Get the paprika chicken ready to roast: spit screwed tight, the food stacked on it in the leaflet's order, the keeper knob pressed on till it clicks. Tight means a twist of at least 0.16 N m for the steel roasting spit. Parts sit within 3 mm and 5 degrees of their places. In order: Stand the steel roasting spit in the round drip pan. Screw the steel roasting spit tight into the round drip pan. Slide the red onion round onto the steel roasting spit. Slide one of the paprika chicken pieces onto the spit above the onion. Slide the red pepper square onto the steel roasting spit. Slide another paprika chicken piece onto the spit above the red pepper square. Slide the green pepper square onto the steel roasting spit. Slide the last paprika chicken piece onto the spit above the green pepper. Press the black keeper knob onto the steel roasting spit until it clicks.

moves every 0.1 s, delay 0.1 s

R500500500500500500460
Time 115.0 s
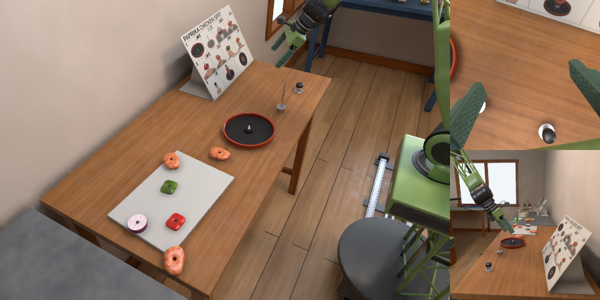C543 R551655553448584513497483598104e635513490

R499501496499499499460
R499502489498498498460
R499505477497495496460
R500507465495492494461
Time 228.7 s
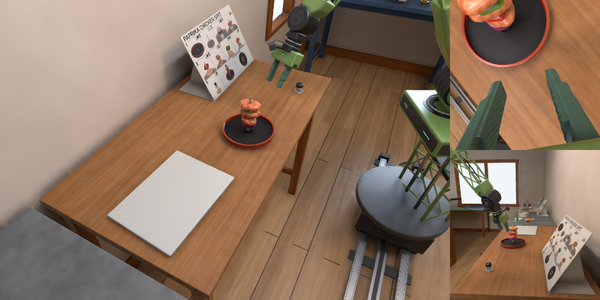C543 R547666518462589475445500584048e645521528

R530514539501510499500
R530516538500510499500
R529518538500509500500
R529519537501509500500
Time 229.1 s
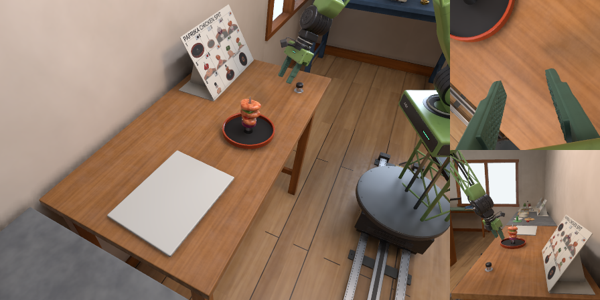C543 R561672535459589481458501591048e649519536

R529520537501509499500
R528521536500509499500
R526522534500509499500
R524521530500508499500
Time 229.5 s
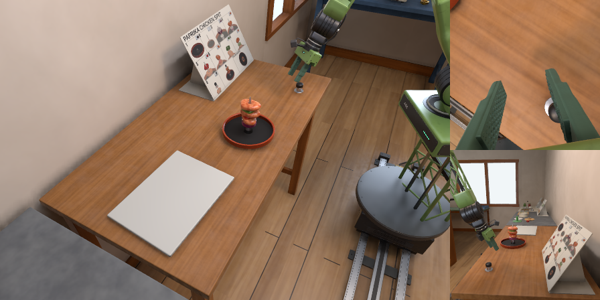C543 R573681552457589487471501596048e650520546

R518516523501506499500
R511510515501503500500
R505504505500501500500
R501501502
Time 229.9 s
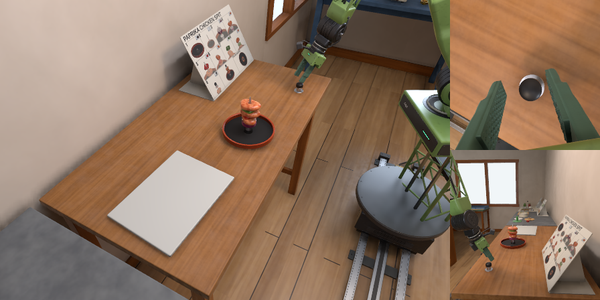C543 R582688562457590491480500598048e648523554

hold
hold
R500505499
R501512499501500500500
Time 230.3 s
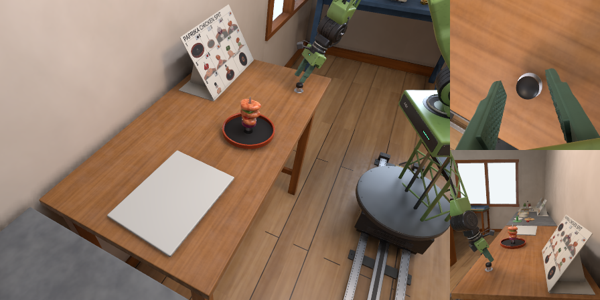C543 R582688562457590491480501598048e647523554

R500519499
R499522499
R498523500
R498520500
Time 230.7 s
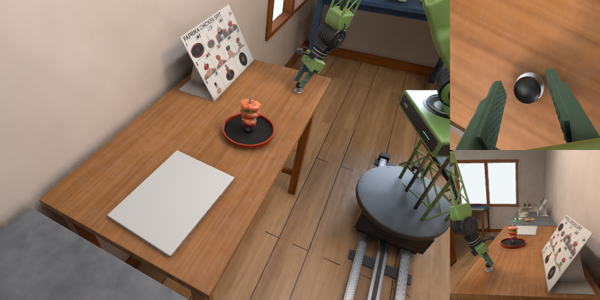C543 R582695562457590491480500598048e640528556

R499512499
R500505499
R501502500
hold
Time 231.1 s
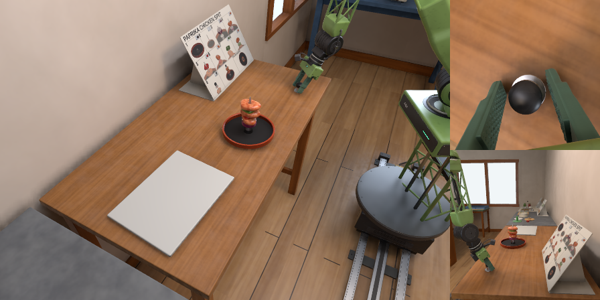C543 R581701562457590491480500598048e634532558

hold
R500500500500500500460
R500500500500500500460
R500500500500500500460
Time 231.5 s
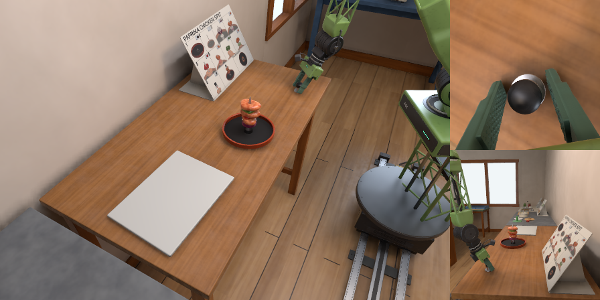C543 R581702562457590491480500598046e634532558

R500500500500500500465
hold
hold
R500499499
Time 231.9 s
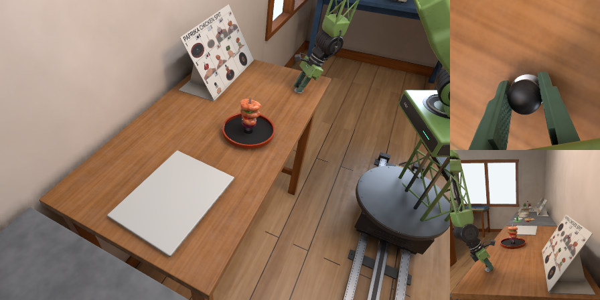C543 R581702562457590491480500598030e634532558

R499494499
R498488498
R497480497
R497473496
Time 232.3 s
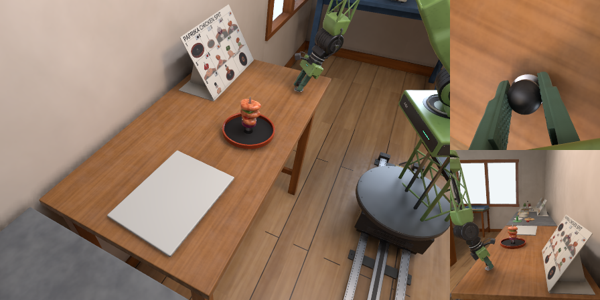C543 R581699561457590491480500598030e636530557

R498476496
R498485498
R498494499
hold
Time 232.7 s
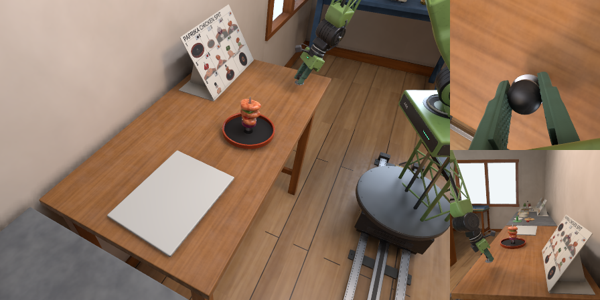C543 R580690560457590492480500598030e645524552

hold
hold
R496497495500499500500
R490493489500498500500
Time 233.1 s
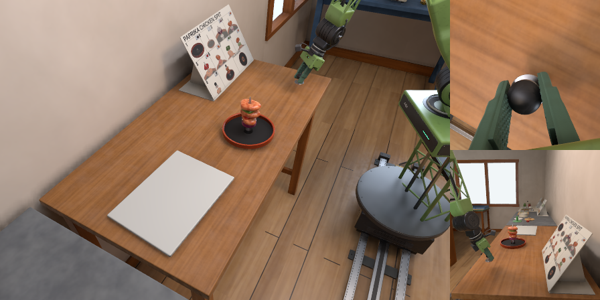C543 R580689560457590491480500598030e645524552

R483488479500496500500
R476484471500493500500
R474483468500493500500
R474483469500493500500
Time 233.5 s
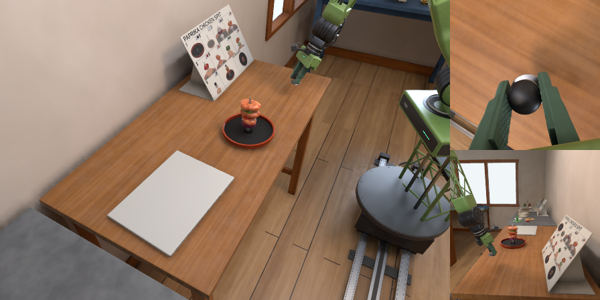C543 R572684551458590489474500596030e646522546

R474482469499493500500
R474482469499493500500
R473482468500493500500
R471480465500492500500
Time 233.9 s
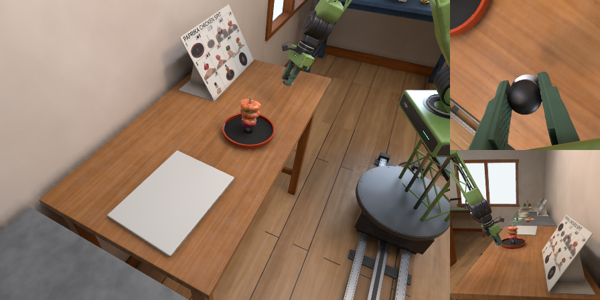C543 R561677537459590484464500593030e646521537

R470479463499491500500
R470480464499492500500
R470480464500492500500
R470479463500492501500
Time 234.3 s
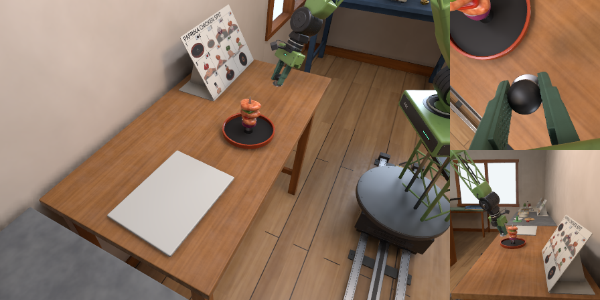C543 R547668521462590479452500588030e645521529

R470480464499492501500
R471484466499493500500
R472488467500494500500
R473491468500496501500
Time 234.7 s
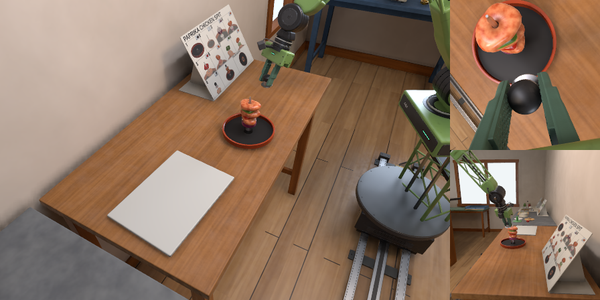C543 R534659506465590475442500582030e641523522

R475494471499498501500
R477497473
R481500478
R487501485
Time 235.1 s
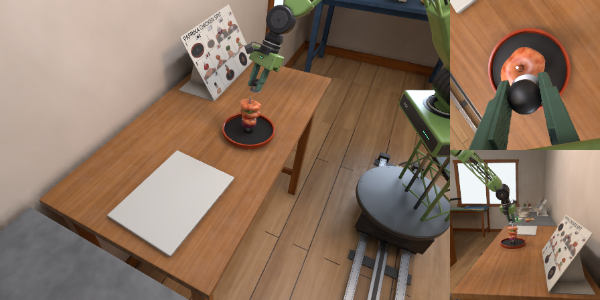C543 R523657492466590473439501579030e635527516

R493500492
R496500497500500500500
hold
hold
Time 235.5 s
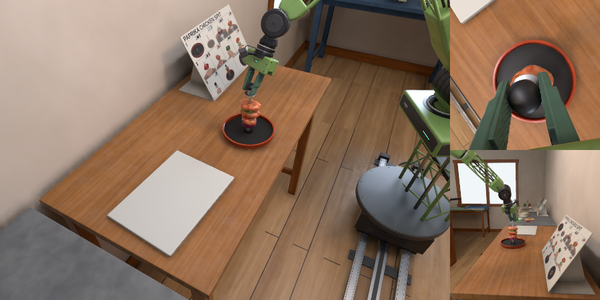C543 R519657488466590473439500579030e632529513

R502502499
R502506499
R501510499500499501500
R501512500
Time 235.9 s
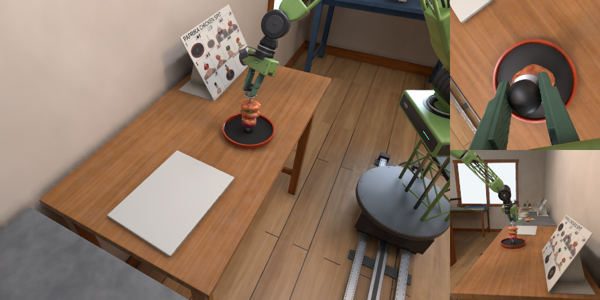C543 R519658487466590473439500579030e632530513

R501512500
R500510500
R501509500
R501507500
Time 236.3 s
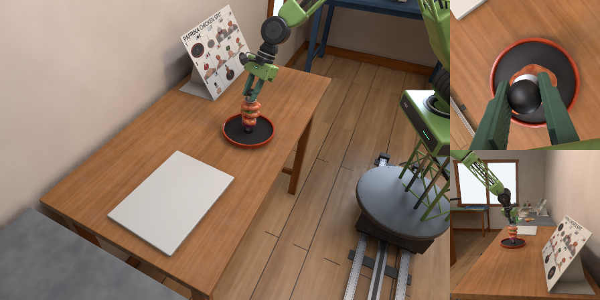C543 R519663487465589472438500579030e629531513

R501505500
R501504500500500499500
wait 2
R501501501
R501498501
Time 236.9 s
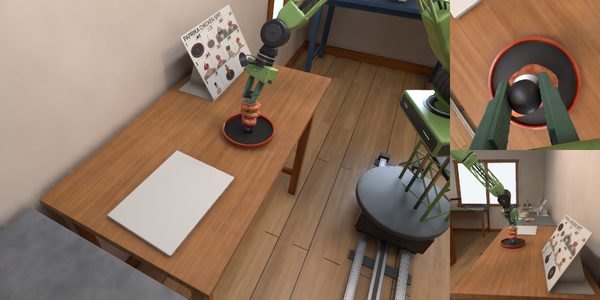C543 R519665487465589473438500579030e628532513

hold
hold
R501499500500500499520
hold
hold
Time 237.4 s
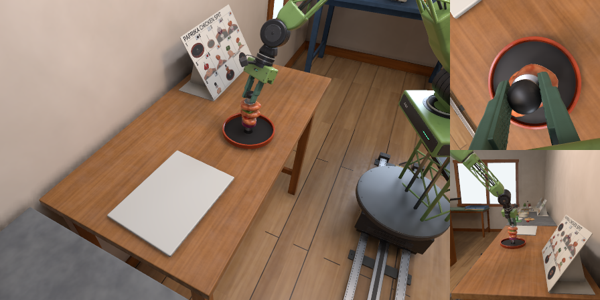C543 R519665487465590473438500579033e628532513

R501500501
R502496502
R504489503
R508479506
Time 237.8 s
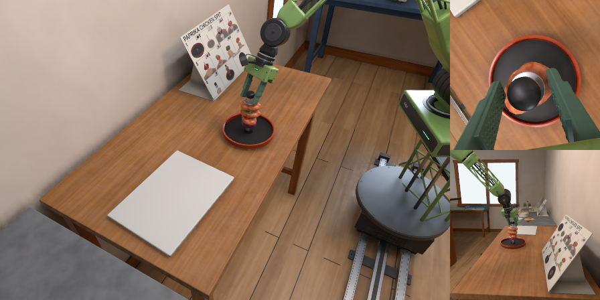C543 R520664488466590473438500579050e629532513

R513471510
R517466514
R519465516
R521466516500500500500
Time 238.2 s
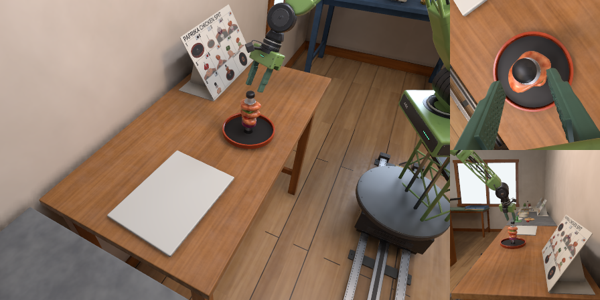C543 R525652492465590473438500579050e639525516

R521469516
R516478513
R509487508
R504495503
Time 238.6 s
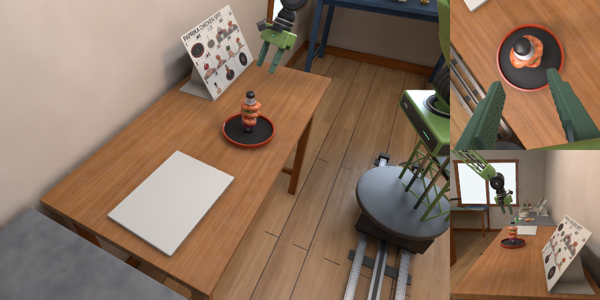C543 R534639499465590473438500579050e652517519

hold
hold
hold
hold
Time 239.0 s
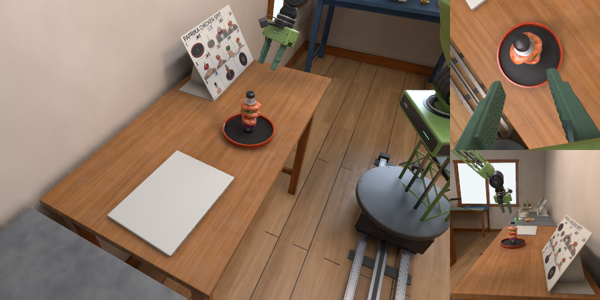C543 R535637500465590473438500579050e653516520

hold
hold
hold
hold
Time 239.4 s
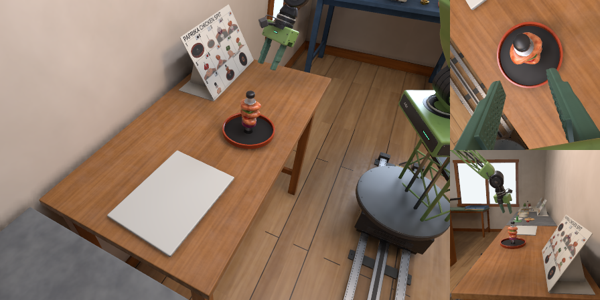C543 R535637500465590473438500579050e653516520

hold
hold
hold
hold
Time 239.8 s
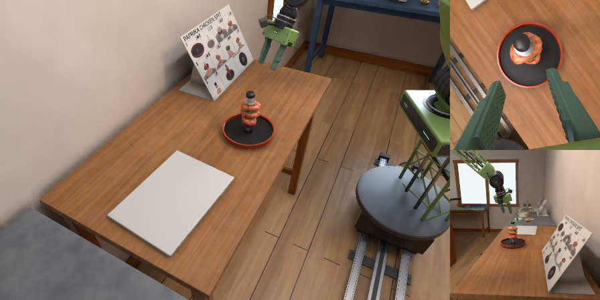C543 R535637500465590473438500579050e653516520

done
